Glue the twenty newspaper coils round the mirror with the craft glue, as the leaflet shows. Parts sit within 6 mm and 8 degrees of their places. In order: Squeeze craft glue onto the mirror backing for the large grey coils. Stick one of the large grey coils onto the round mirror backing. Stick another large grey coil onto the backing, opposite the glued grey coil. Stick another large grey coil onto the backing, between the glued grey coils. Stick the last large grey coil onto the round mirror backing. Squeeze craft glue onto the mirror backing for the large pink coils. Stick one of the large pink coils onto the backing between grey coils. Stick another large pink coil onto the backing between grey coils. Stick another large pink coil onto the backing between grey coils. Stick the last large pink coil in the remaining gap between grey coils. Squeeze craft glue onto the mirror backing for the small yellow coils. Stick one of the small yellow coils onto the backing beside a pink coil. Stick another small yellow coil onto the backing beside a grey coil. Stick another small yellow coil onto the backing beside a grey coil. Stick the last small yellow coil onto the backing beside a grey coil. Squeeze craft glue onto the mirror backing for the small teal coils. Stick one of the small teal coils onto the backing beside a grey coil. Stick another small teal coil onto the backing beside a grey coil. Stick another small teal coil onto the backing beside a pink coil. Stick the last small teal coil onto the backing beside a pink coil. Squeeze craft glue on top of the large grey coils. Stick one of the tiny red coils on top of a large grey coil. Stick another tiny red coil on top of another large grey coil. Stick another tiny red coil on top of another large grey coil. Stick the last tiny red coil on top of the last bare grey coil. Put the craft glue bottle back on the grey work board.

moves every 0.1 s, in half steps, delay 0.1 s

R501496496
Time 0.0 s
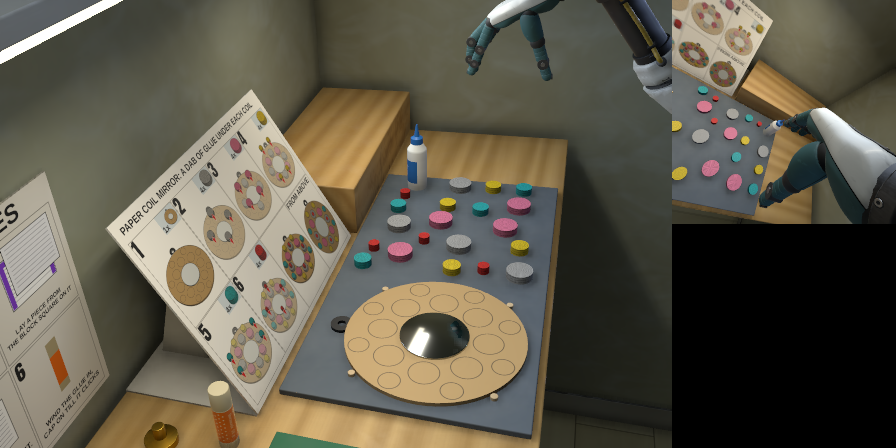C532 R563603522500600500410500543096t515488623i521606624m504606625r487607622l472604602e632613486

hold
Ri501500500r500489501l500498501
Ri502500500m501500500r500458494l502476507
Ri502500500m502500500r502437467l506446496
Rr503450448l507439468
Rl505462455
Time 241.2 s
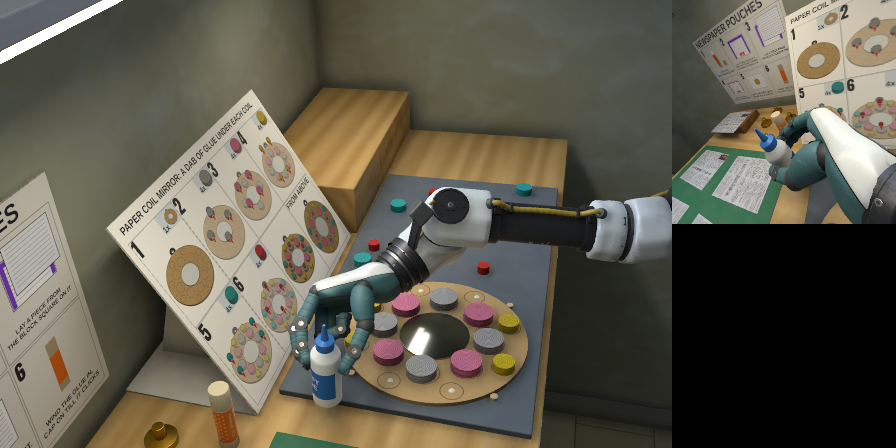C532 R488646408472548417404495529029t515522625i524566625m506567625r490543556l478541551e603615423

R493522497488506493500
R496522499
R499514497
hold
hold
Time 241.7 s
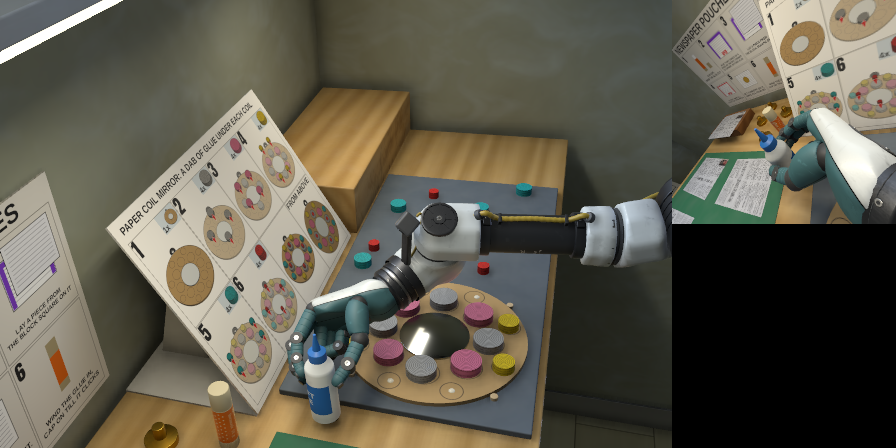C532 R486651408471541414406503534029t515522625i524566625m506567625r490543556l478541551e600614422

R503496499
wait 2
R501500498
R501506498
R499510497
R499510497501498503500
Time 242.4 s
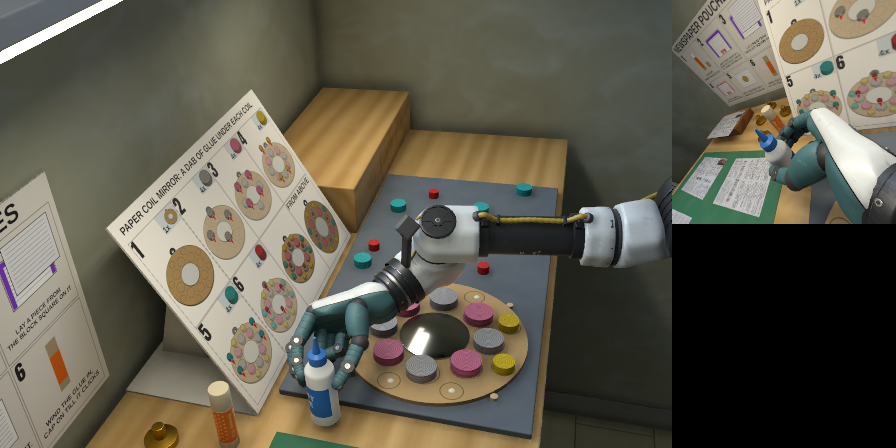C532 R486652408470541414406503534029t515522625i524566625m506567625r490543556l478541551e600614422

R500508496
R501506498
hold
R503500499t502515497i498493498m500492497
Rt500505499i499498499m500497499
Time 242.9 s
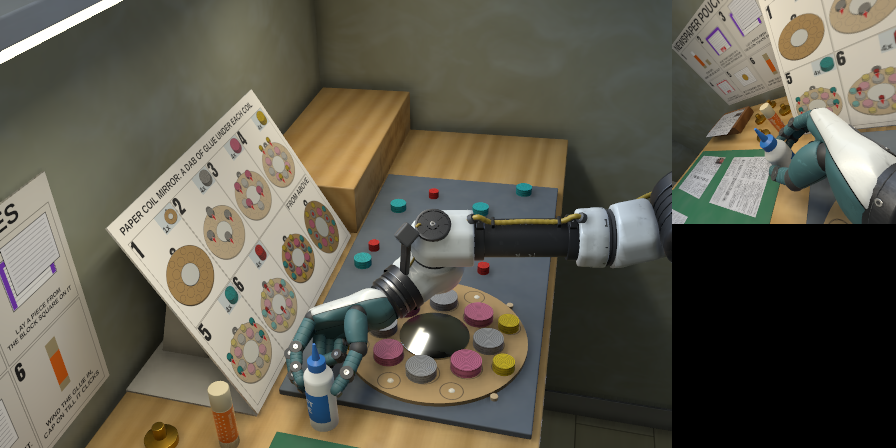C532 R485654408471541414406502533029t516522625i524566625m507567625r490543556l478541551e598613423

Rt500499500i500501500m500501500
Rt500497500i501503500m500503500
Rt500496500i501505500m500505500
Rt499485499i500518500m500518499r500498504l500500503
Rt499484499i499519500m500518500r500499504l500499503
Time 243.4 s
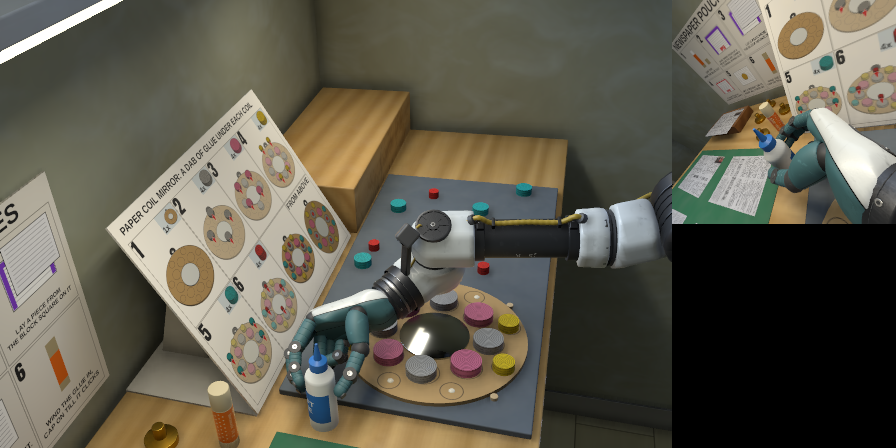C532 R486654408471541414406502533044t515515625i525574625m507575625r490542557l478541551e598613423

Rt500490500r500498507l501498506
Rl500499503
Rt500501500r500500504l500500503
Rr500500502l500500502
Rr500500502
hold
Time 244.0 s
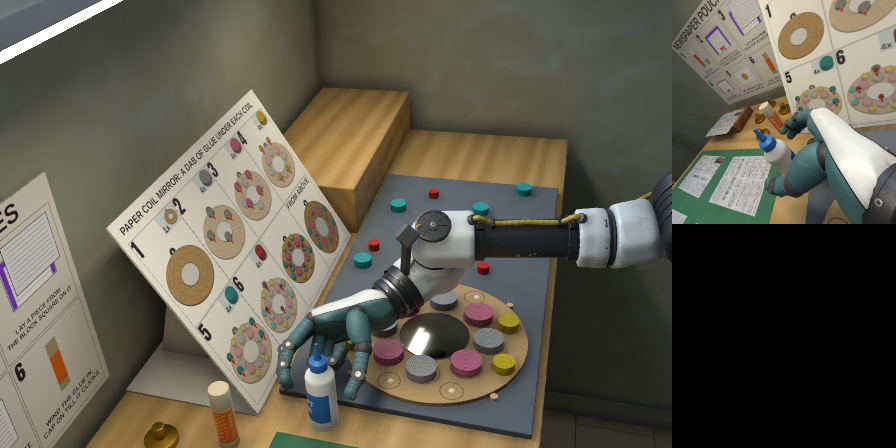C532 R485654408471541414406502533067t515506624i524588625m507588625r490540565l478540558e598613423

Rr500500501l501500501
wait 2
R505492508
R510486523
R519482539l500499501
R526482550
R534480562503500499500
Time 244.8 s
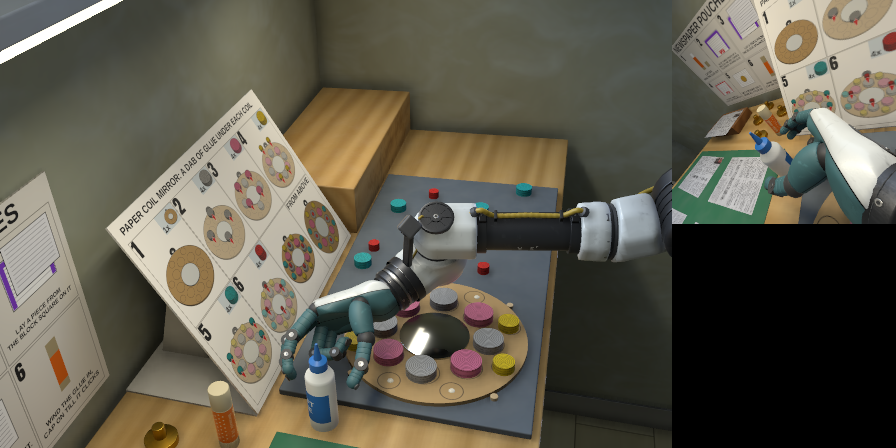C532 R488652413471541414406502533067t515506624i524588625m507588625r490540566l479539559e601613428

R540476575507500498500
R549476585514498497500
R551478590520498497500t500507500i500493500m499494500
R555480592525496497500t500513500i500487500m499488500
R557482592526496495500t500506500i500493500m500492500
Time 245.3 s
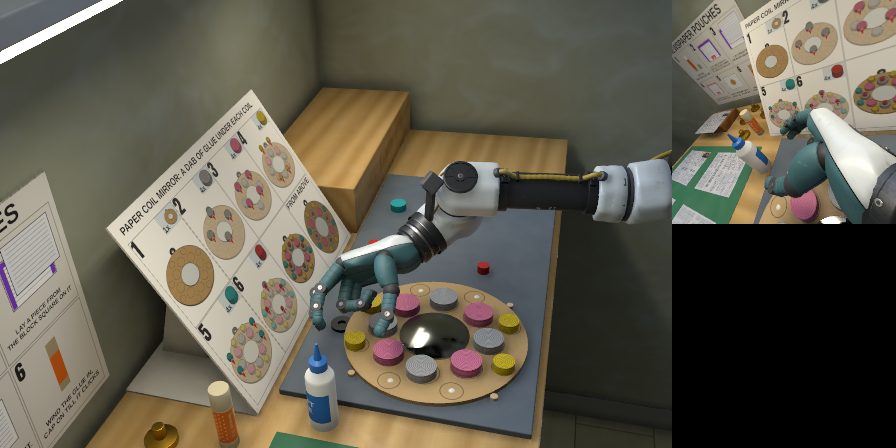C532 R497649431472549417406501533064t515507624i524586625m507587625r490540566l479539560e610611440

R558484590526496495500t500505500m500498499l500501499
R558488590526496495500t500502500i500497500m500497500l500501500
R558490589527494495500t500503500
R558490589527494495500t500501500i500499500m500499500
R560490589526494495500t500506499i500497500m500497499r500500499l500500499
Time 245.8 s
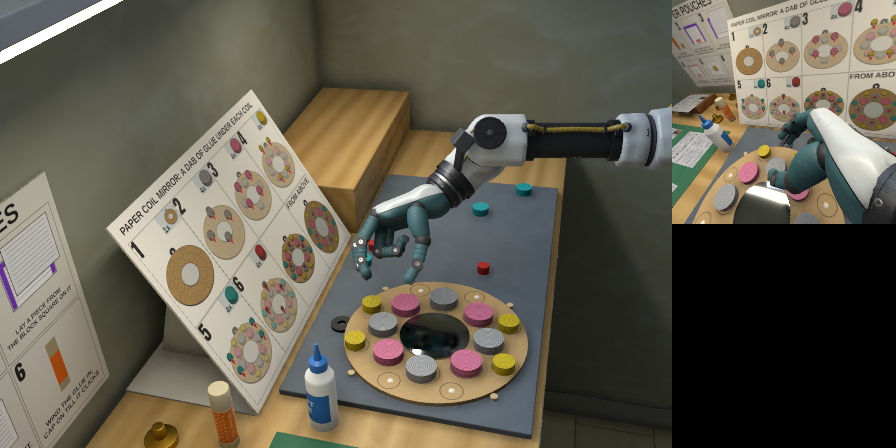C532 R511646454477567429404498529045t515517624i524576625m506577625r490540566l479540560e622601457

R563492588526494495500t500502500i500499500m500499500r501500500l500499500
R565494587527494495500t500505500i500497500m500496500r500500499l500500499
R564496584527492495500t500498501i500501501m500500501r500500501l500500501
R564496584527492495500i500501500
R563498586527492495500
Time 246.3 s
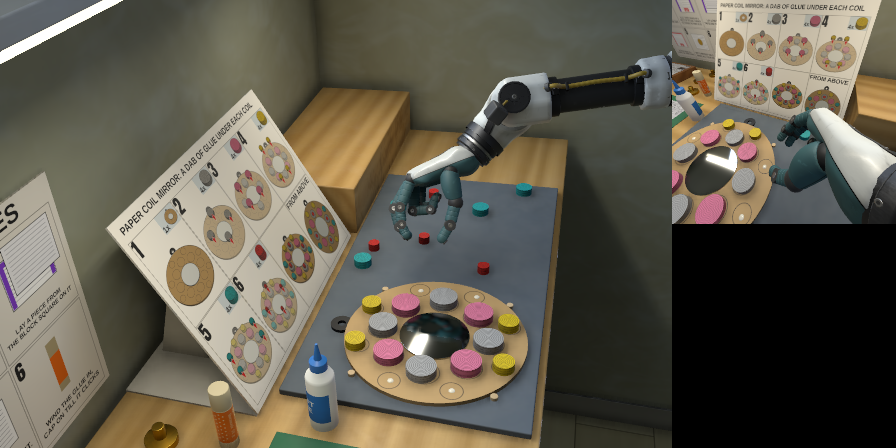C532 R526646476483582445403496524038t515521624i524574625m506574625r490540565l478539559e631585472

R562502584528490494500t500499500
R563504582528490494500
R563504577527490495500
R564506578527490495500
R566508579528488494500
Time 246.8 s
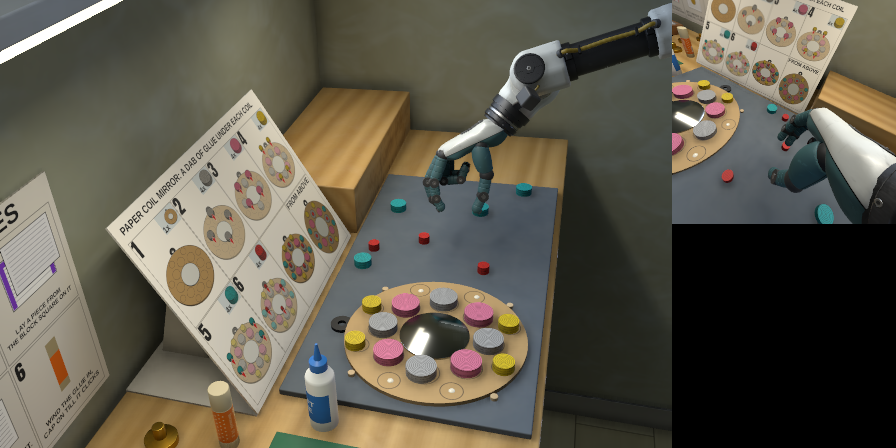C532 R543648500490594467401495514041t515519625i524575625m506575626r490540566l478539560e636565482

R566510579528488494500
R569510578528486494500
R568512575528486494500
R571514576528484494500
R573518573527486495500
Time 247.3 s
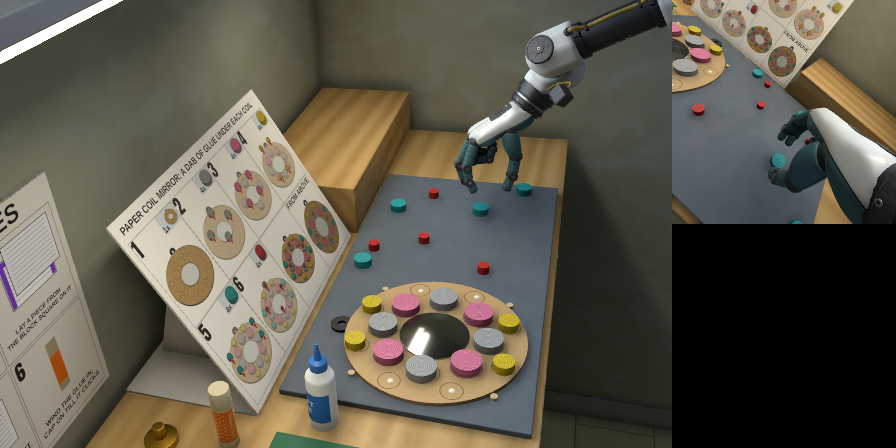C532 R560652520498599489400498502041t515519625i524575625m506575626r490540566l478539560e636559484

R568522564520490497500
R560526551
R547530533
R537532516
R520530503
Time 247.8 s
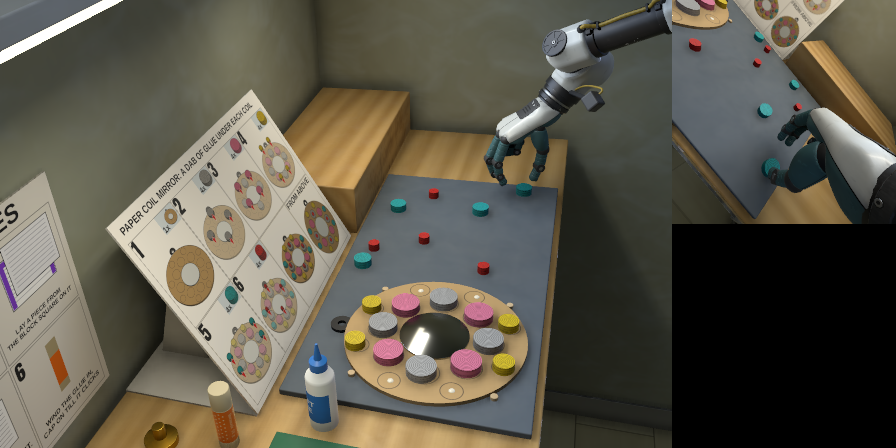C532 R573658534499600499400499497041t515519625i524575625m506575626r490540566l478539560e636565482

R508524497
R500512496
R500502496
hold
Rt500506500i500496500m500494500
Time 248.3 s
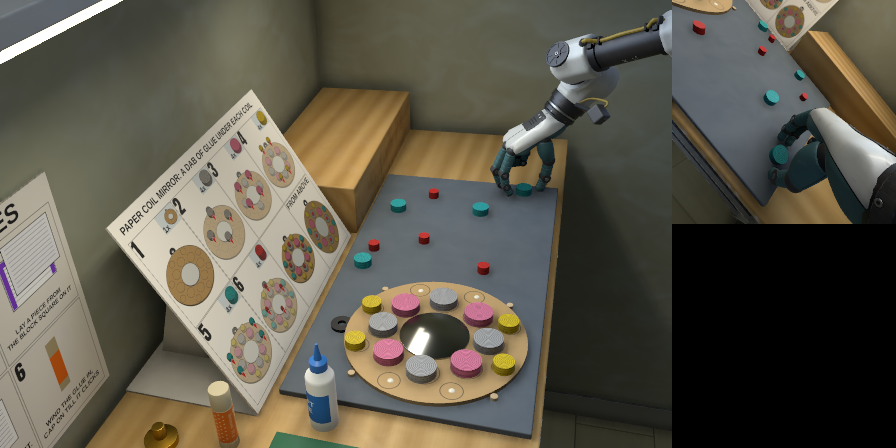C532 R576664535500600499400500496042t515518625i524575625m506575626r490540566l478539560e634572480

R501496496
Rt500506500i500496501
Rt500506499i500496500m500494499
Rt500506500i500495500m500494500
Ri500494500m500495500
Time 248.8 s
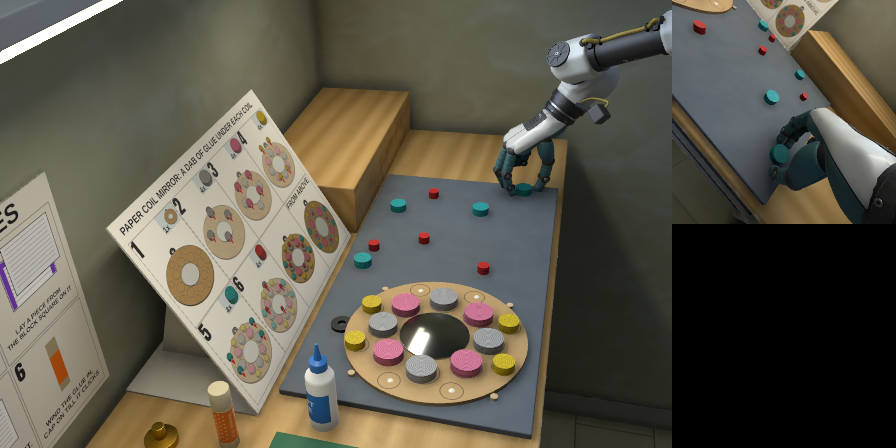C532 R576664535500600500400500496030t515523625i524569626m506567625r490540566l478539560e634572480

Rt500505500i500495500m500495500
Rt500507500i500494500m500495500
Rt500505499i500494500m500497500
Ri500499500m500499500
R500492496t500509498i500498499m500497499r500500499l501500499
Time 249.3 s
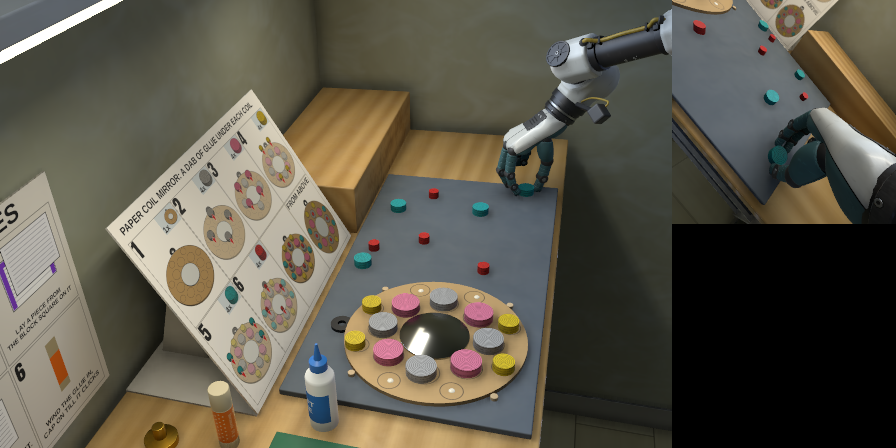C532 R576663535500600500400500496023t515524625i524562626m506562626r490540566l478539560e634572480

R500480496t501514497i499496498m500495498r500500497l501500497
R493468491t501516496i499494498m500494497
R483462483m500493497r500500497l501500497
R469466469t501514497i499493498r500500497l500500497
R452472456t501513497
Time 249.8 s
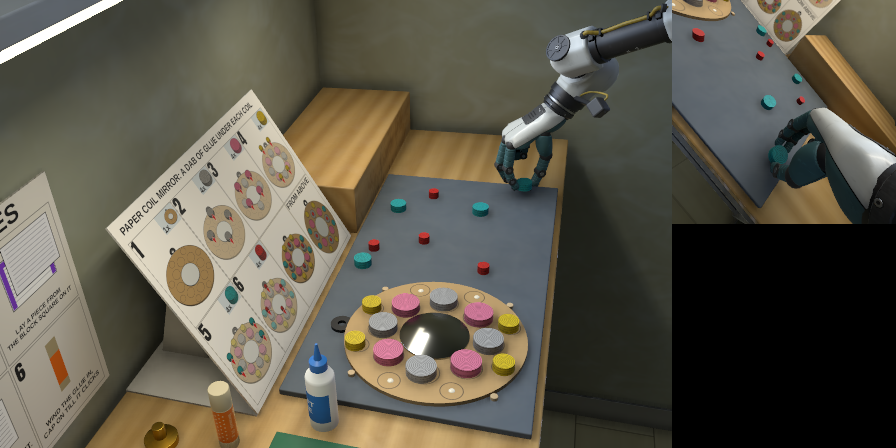C532 R575660534500600500400500497021t515527625i524563626m506562626r490540563l479539557e636566482

R440480445r500500497l500500498
R433486440l500501498
R431490439500502500500r500501497l500501498
R433490440
R434490443r500501498l500501498
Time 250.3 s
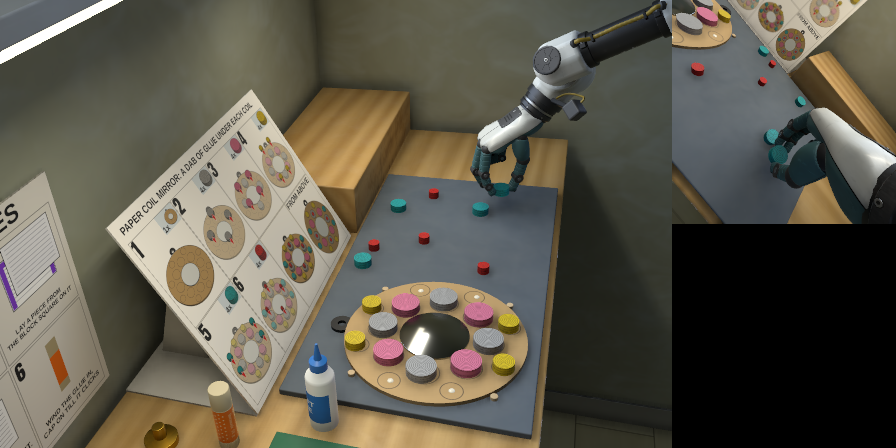C532 R559656521500600499400500497021t515526625i524563626m507562626r490541558l479540553e637565482

R434492438500502500500
R429492432502504501500
R428492425t502514497r500501499l500501499
R430494420502502501500
R432496414500502500500
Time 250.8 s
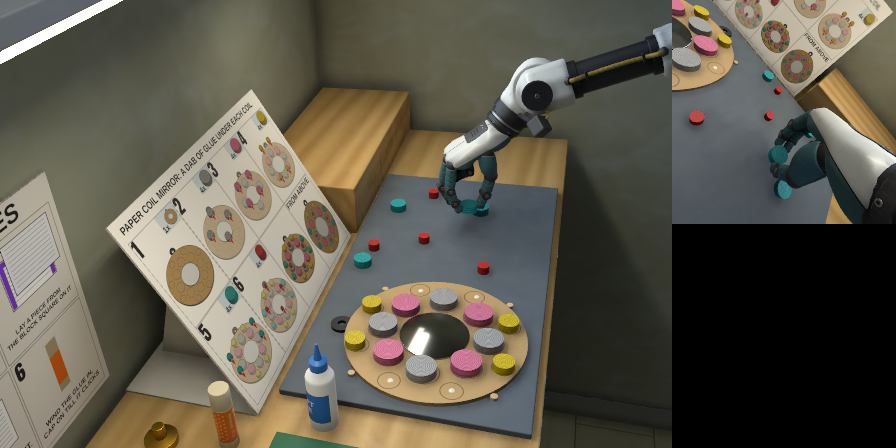C532 R543655505500600500400500499021t515527625i524563626m507562626r490542557l478542551e635580475

R438498410500504500500
R442498405
R449500404502502501500
R453502405502502501500
R461504410500504500500
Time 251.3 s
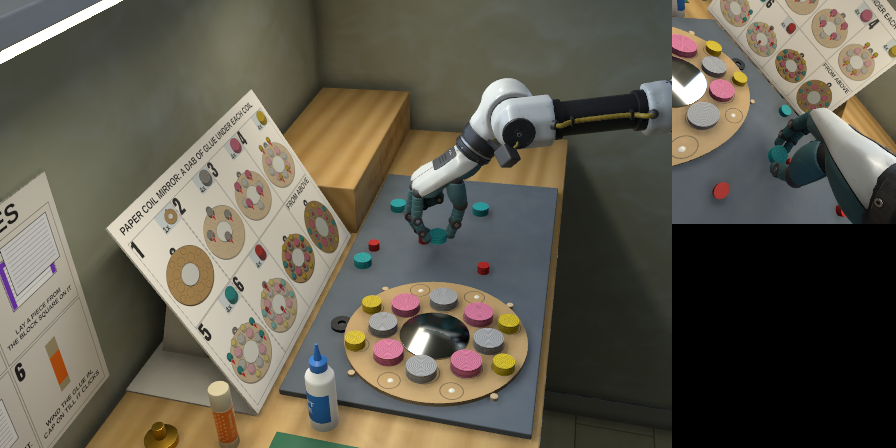C532 R528655483500600500400500501021t515527625i524563626m507562626r490542556l478542551e629599460

R467506417
R477510431
R483514444
R488518463
R494520481
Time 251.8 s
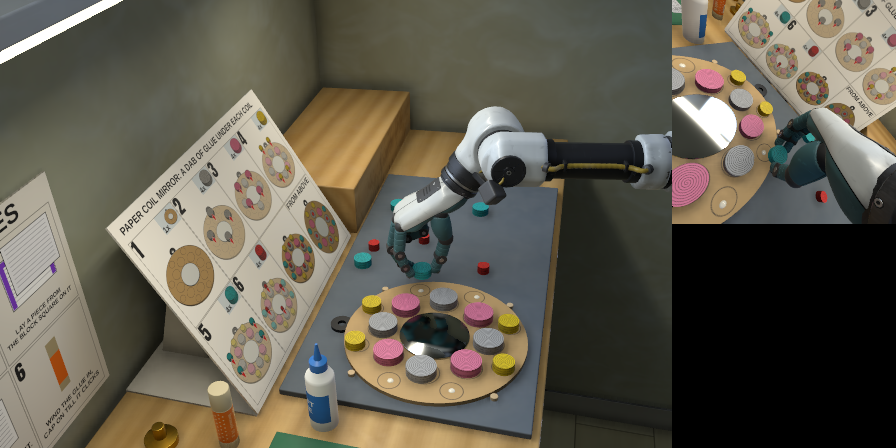C532 R522657467500600500400500503021t515527625i524563626m507562626r490542556l478542551e624608448

R500516494
hold
hold
R501498498
hold
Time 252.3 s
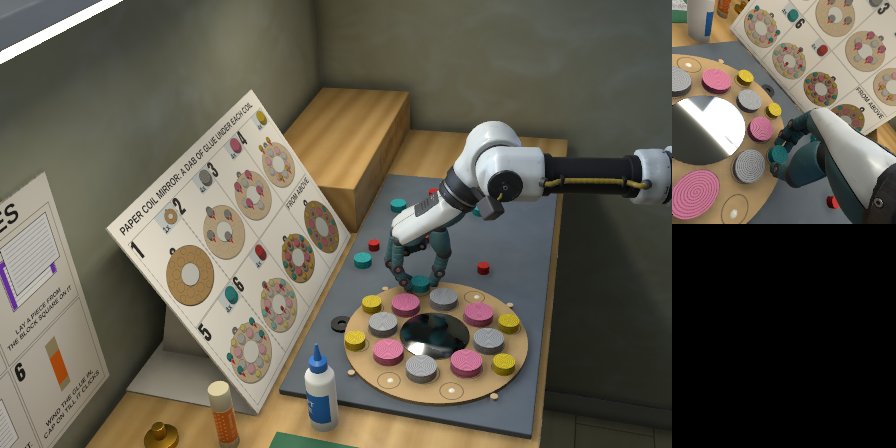C532 R521661465500600500400500503021t515527625i524563626m507562626r490542556l478542551e623610445

hold
R500500500
R500502500
R500502500
R500502500
R500504500
hold
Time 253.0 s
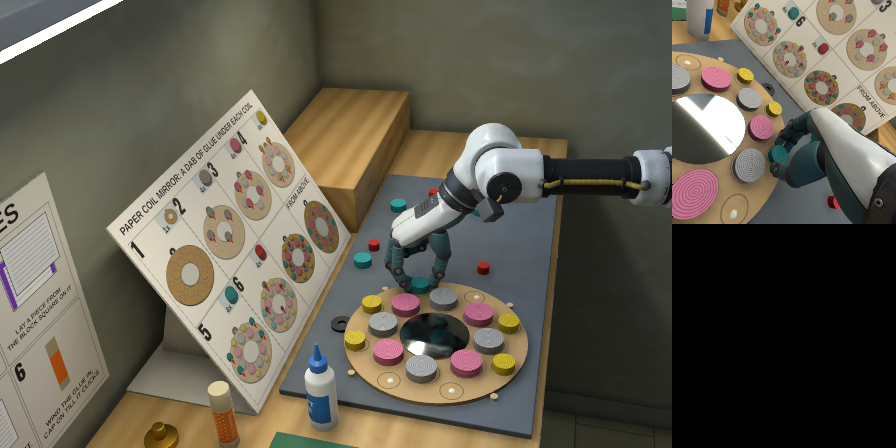C532 R521662466500600500400500503021t515527625i524563626m507562626r490542556l478542551e623610445

R501502498
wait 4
Rt501507498i499497499m500496498
Rt499500500i500499500m500499500
Rt500498500i500502500m500502500
Rt500496500i500504500m500504500
Rt500493500i500509500m500511500r500499502l500499501
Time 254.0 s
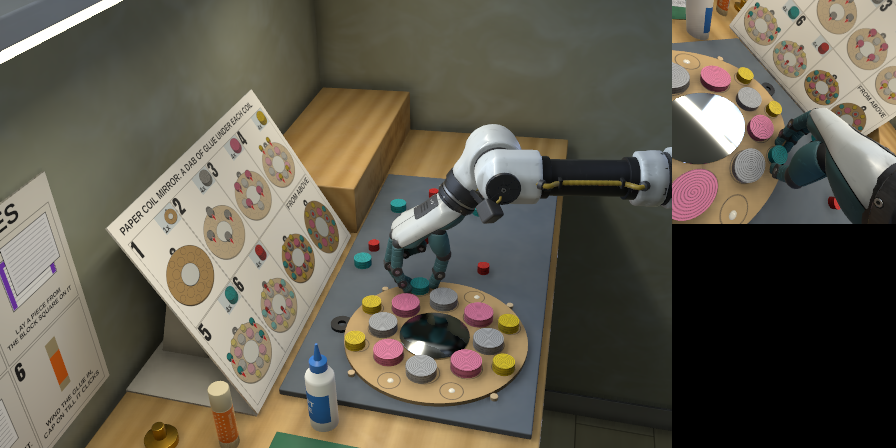C532 R521662466500600500400500503024t515525625i524564626m507563626r490542556l478542551e622610445

Rt500493500m500511500r500497503l501497503
Rt500493500i500505500m500510500r500499506l500499504
Rm500506499r500499504l500499503
R501494496i499501500r500499503l500499505
R501482498t499497500m500499500r500500502
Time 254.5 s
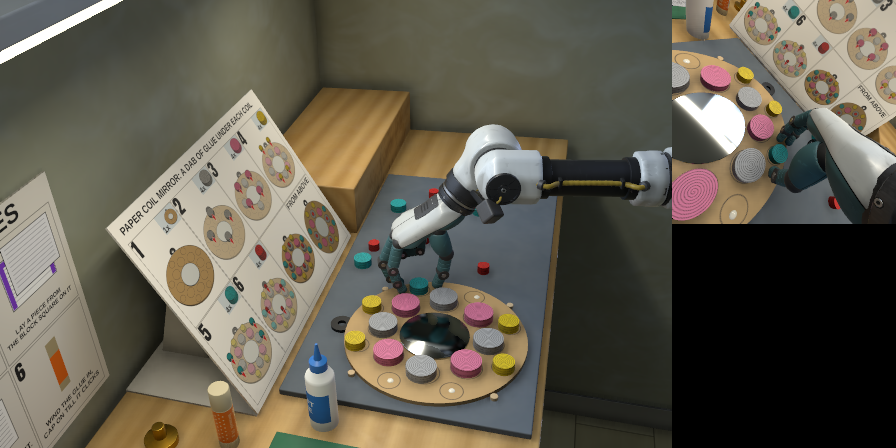C532 R521662466500600500400500503041t515519624i524572626m507576625r490540562l478540556e622610445

R503470503500504500500t500502500i500499500m500500501r500501504l501500504
R511464517500508500500t500509499i500496499m500498500r500501502l501500501
R521468534500516500500t500504500i500499500m500496500r500500502l500500501
R533474553500526500500t500503500i500499500m500497500
R542480565500536500500
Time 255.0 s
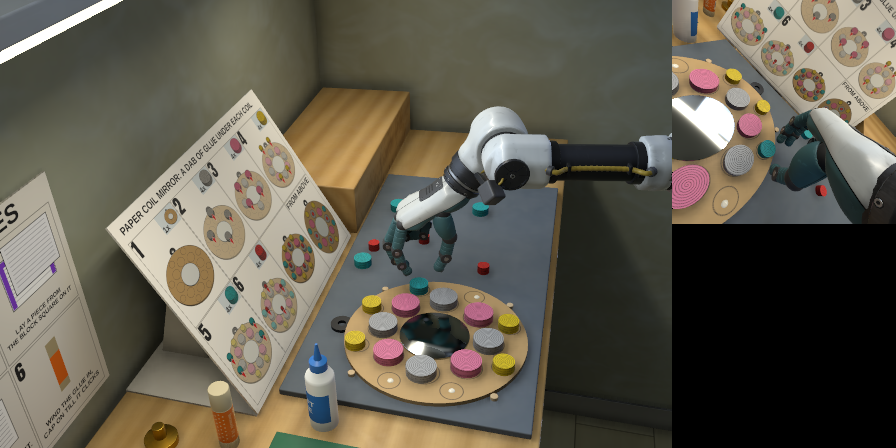C532 R525656472500600500401500513034t515523624i523571625m507572625r491540566l479539559e627606452

R547486574500540500500t500498500i500501500m500501500
R545490573500540500500t500496500i500504500m500502500
R544492577503540499500t500495500i500505500m500502500
R542494576503542499500t500497500m500502500
R543496572500540500500
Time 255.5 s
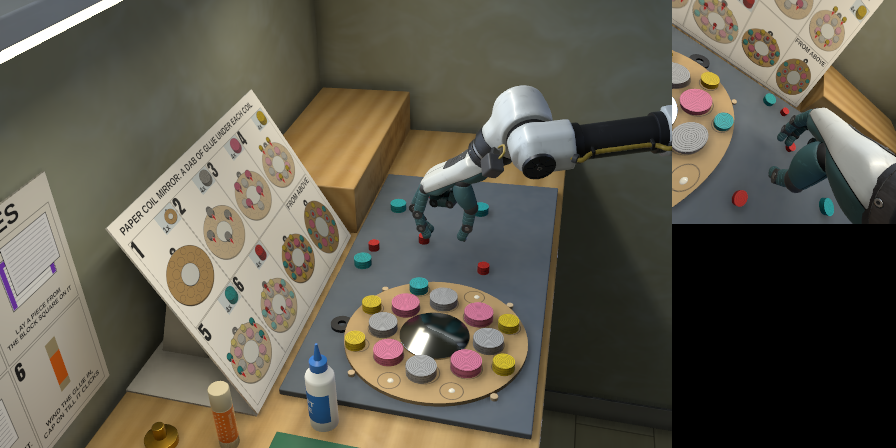C532 R535654489500600500409500542040t515519624i524574625m507574625r491540566l478539560e635599461

R544498570500540500500
R546500571500540500500
R546502571500542500500
R545504573502542501500
R542508570503540499500
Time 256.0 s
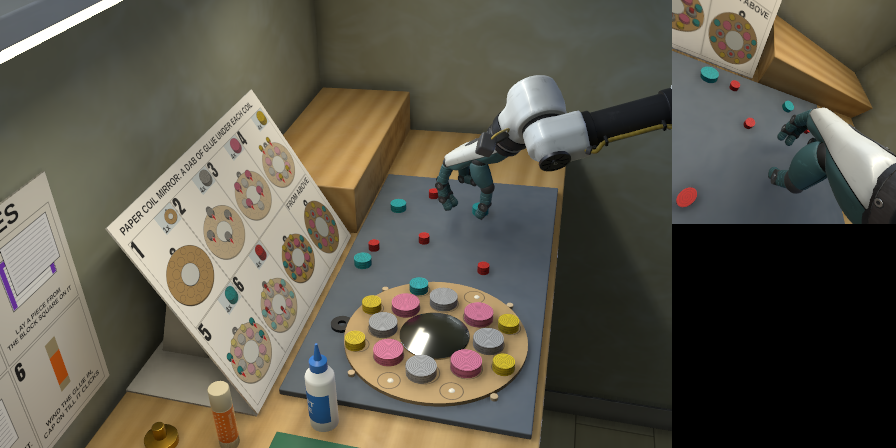C532 R547655508499600500431500573042t515519624i524575625m507575625r491540566l478539560e641588469

R540512564501536498500
R532518551501526498500
R523526536500514500500
R512530519500506500500
R504528506
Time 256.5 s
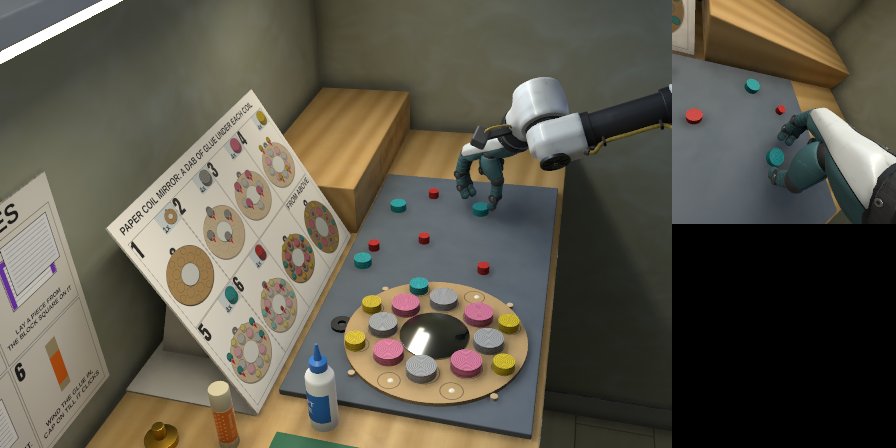C532 R554660520500600499446500584042t515519624i524575625m507575625r491540566l478539560e639590468

R501520498
hold
hold
hold
Rt500505500i500495500m500495500
hold
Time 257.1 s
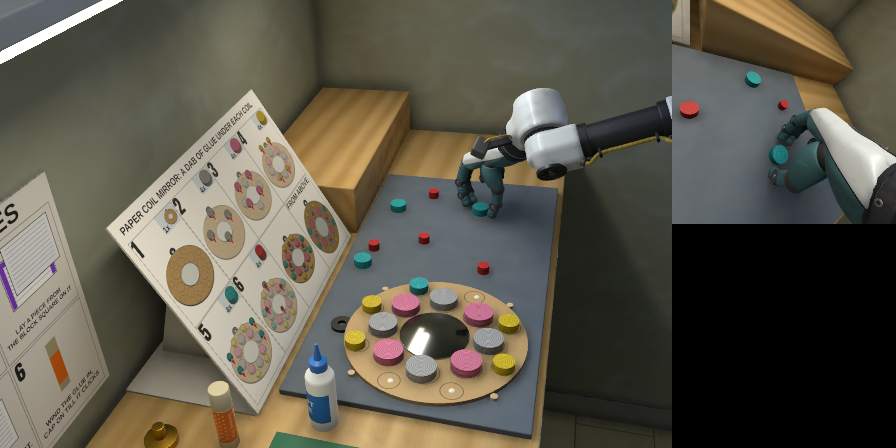C532 R554663520500600500447500585040t515520624i524574625m507574625r491540566l478539560e638592466

Rt500505500i500495500m500495500
Rt500504500i500495500m500495500
Rt500504500i500495500m500495500
Rt500504500i500495500m500495500
Rt500504500i500495500m500495500
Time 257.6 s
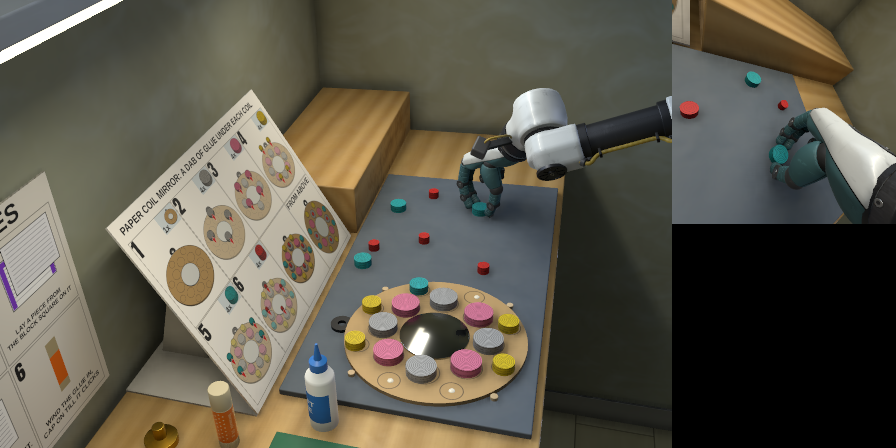C532 R554663520500600500447500585026t515526624i524567625m507566625r491540566l478539560e638592466

Rt500499500i500495500m500495500
Rt500503499i500498499m500499499
Rt501509498i499498499m500498498r499501498l501500498
Rt501514497i499497499m499497498r500500497
Ri499496499r500500497l501501497
Ri499494498m500494498r500500497
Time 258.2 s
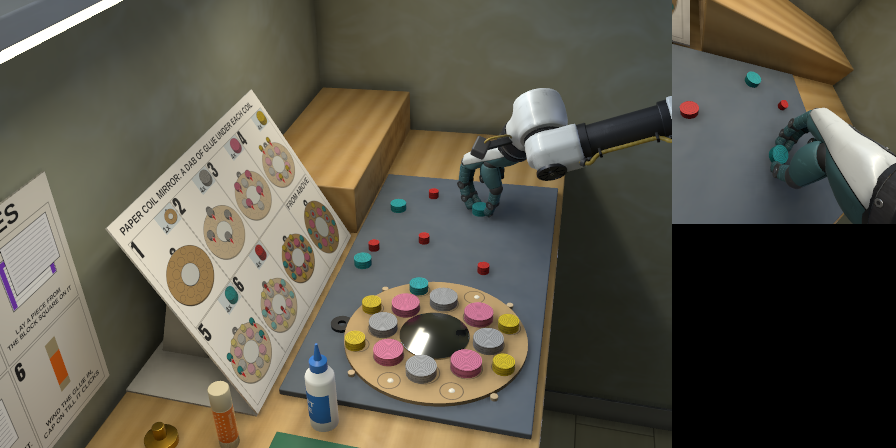C532 R554663520500600500447500585022t515528624i523565626m506565625r490540564l479539558e638592466

Ri499493498m500494498r500500497l501500498
Rr500500497l500500498
hold
Rr500500497l500500498
hold
Rr500501498l500501498
hold
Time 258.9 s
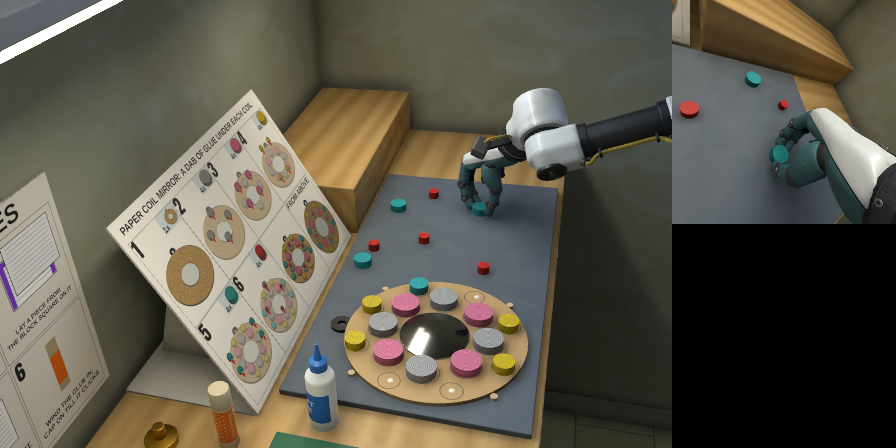C532 R554663520500600500447500585021t515528624i523565625m506564625r491541558l479540553e638592466

hold
R498484499r499501499l500501499
R497474497
R495464485
R494466470r500501499
R489466451500498500500
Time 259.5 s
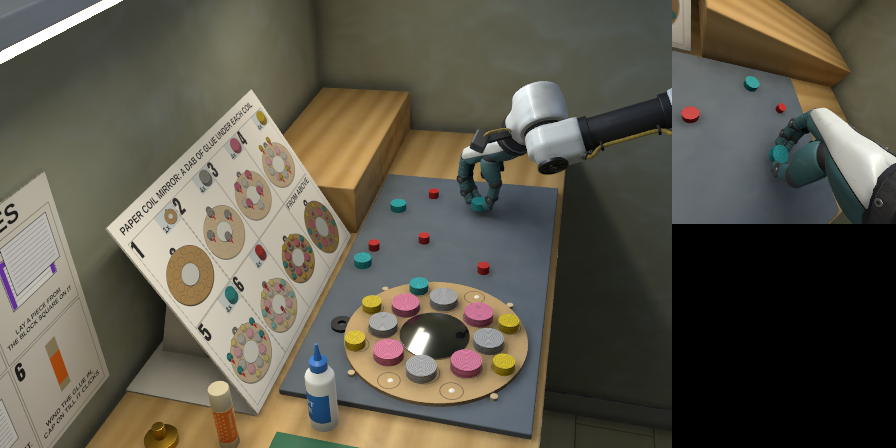C532 R553659519500600500447500585021t515528624i523565625m506564625r490542557l478542552e640588469

R485474432
R481482416500496500500
R479488402
R478492395500496500500
R477496391500496500500
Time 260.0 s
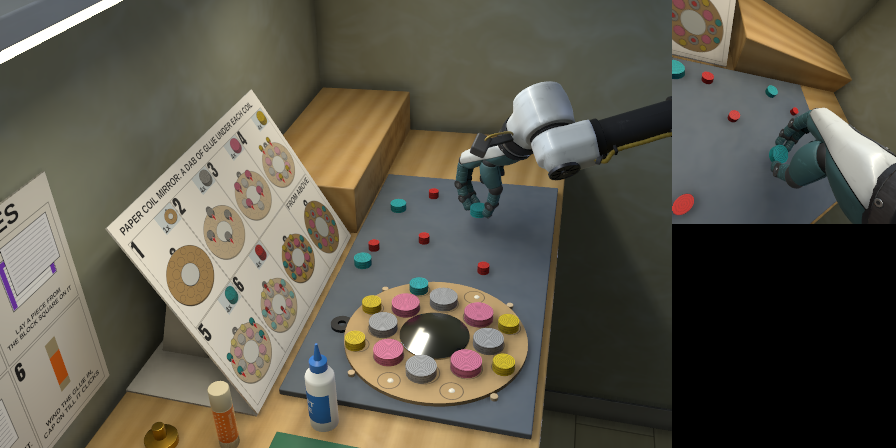C532 R549654501500600500445500584021t515528624i523565625m506564625r490542556l478542551e642595463

R477498391500496500500
R477500393500496500500
R477502397
R479504402498496499500
R480506411
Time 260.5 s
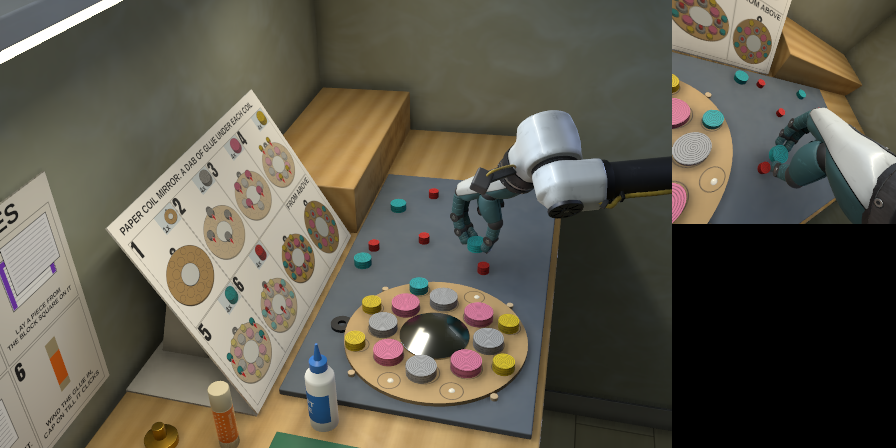C532 R544655475499600500443500582021t515528624i523565625m506564625r490542556l478542551e638612440

R484510423501496498500
R487516437
R492520454
R497520475
R500518489
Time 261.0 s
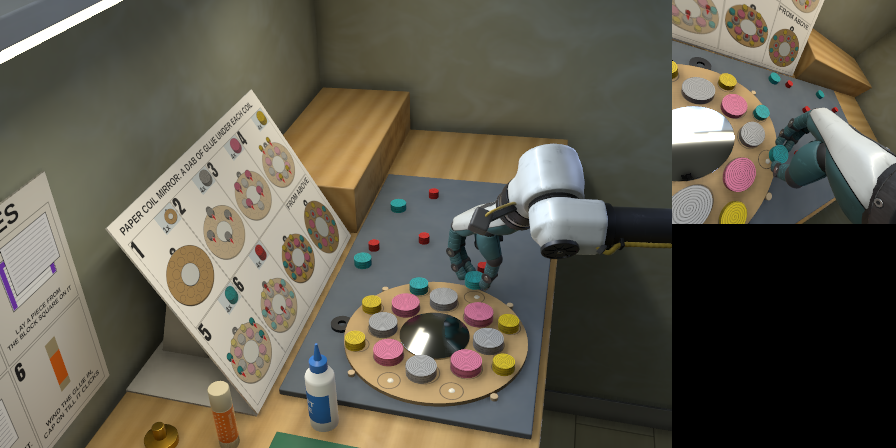C532 R541658460500600500441500581021t515528624i523565625m506564625r490542556l478542551e634618423

R501512498
hold
hold
hold
R500500496
R500502494
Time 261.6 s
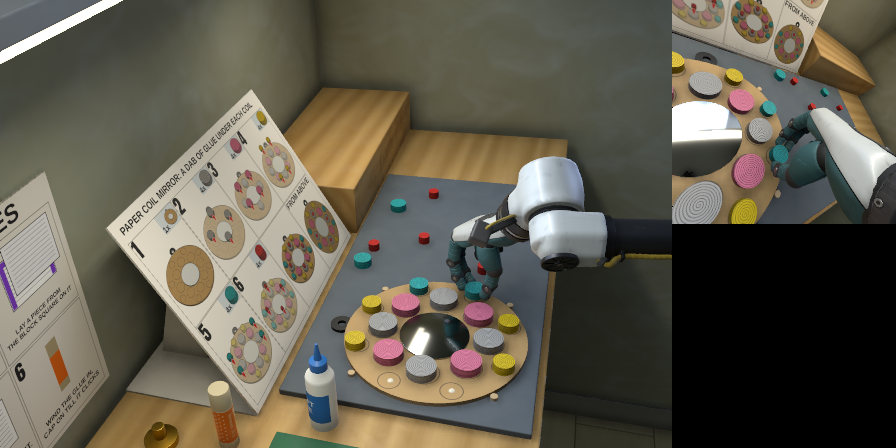C532 R541661459500600500441500581021t515528624i523565625m506564625r490542556l478542551e635619423

R500504496
R499502497
R499502497
Rt500511497m500496499r500501500l500500499
R499500497
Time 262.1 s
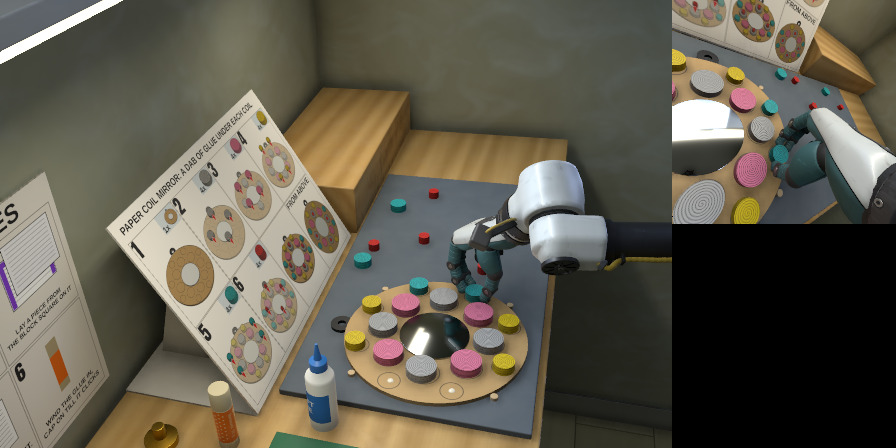C532 R541662459500600500441500581021t515528624i523565625m506564625r490542556l478542551e635619422

hold
hold
hold
hold
Rt501506499i500497499m500498499
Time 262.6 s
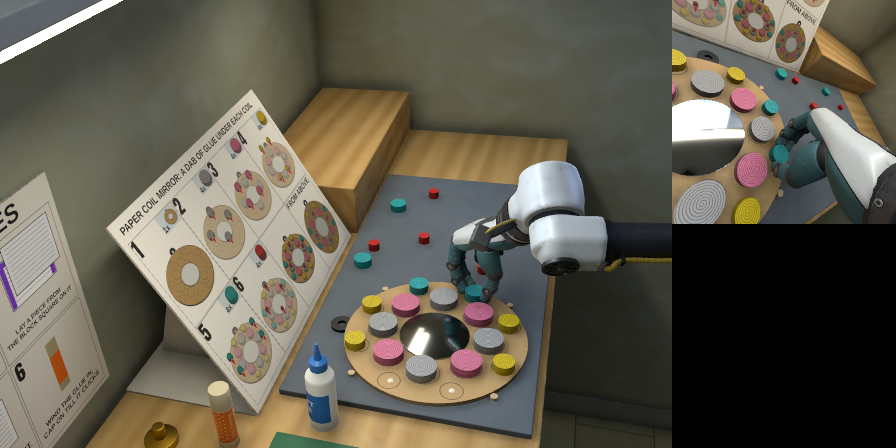C532 R541662459500600500441500581022t514528624i524565625m506565625r490543556l478542551e635619422

Rt501500500i500499500m500499500
Rt500498500i500502500m500502500
Rt500496500i500504500m500504500
Rt500496500i500505500m500505500
Rm500504500
Rr500499501l500499501
hold
R499492497
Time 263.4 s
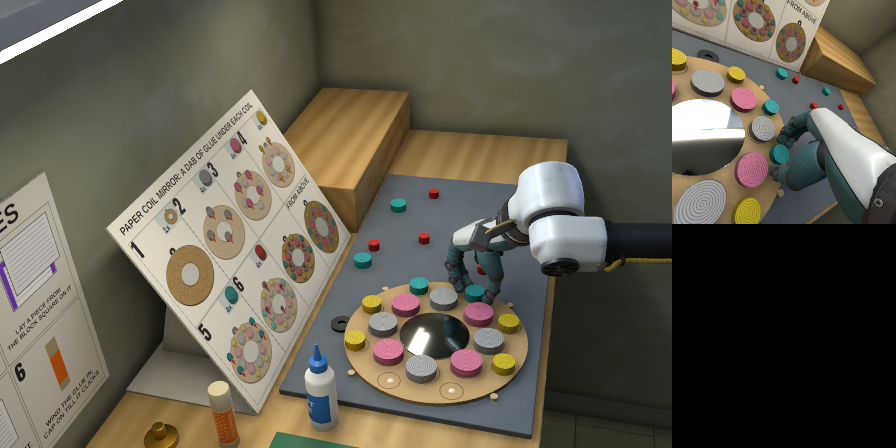C532 R541662459500600500441500581032t514523624i524570625m506570625r490543556l478541551e635619422

R501480498r500500501
R497468507r500500502l501499503
R493464523500502500500
R484466547500506500500r500498506
R476474568500508500500r500499504l501499505
